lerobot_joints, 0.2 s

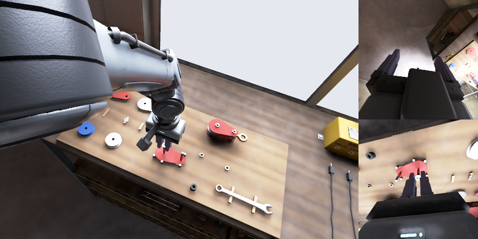R joints 18 122 -62 109 -43 17 119, 204 -650 87, -1 0 -100, 42 91 0, 15. L joints 129 -3 -115 66 -84 46 153, 527 -7 349, 0 0 -100, 0 -100 0, 94. Torso joints 546. Camera -86 -631 632, 57 -10 -82, -5 -99 9
{"right_j1.pos": 17.5, "right_j2.pos": 121.7, "right_j3.pos": -62.1, "right_j4.pos": 108.6, "right_j5.pos": -42.8, "right_j6.pos": 16.9, "right_j7.pos": 118.8, "right_grip.pos": 16, "left_j1.pos": 129.1, "left_j2.pos": -3.4, "left_j3.pos": -115.2, "left_j4.pos": 66.0, "left_j5.pos": -83.7, "left_j6.pos": 46.3, "left_j7.pos": 153.0, "left_grip.pos": 100, "t1.pos": 546.2}

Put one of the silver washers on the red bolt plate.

{"right_j1.pos": 17.4, "right_j2.pos": 121.5, "right_j3.pos": -62.2, "right_j4.pos": 108.5, "right_j5.pos": -42.7, "right_j6.pos": 16.7, "right_j7.pos": 118.8, "right_grip.pos": 14, "left_j1.pos": 129.1, "left_j2.pos": -3.4, "left_j3.pos": -115.2, "left_j4.pos": 66.0, "left_j5.pos": -83.7, "left_j6.pos": 46.3, "left_j7.pos": 153.0, "left_grip.pos": 100, "t1.pos": 546.2}
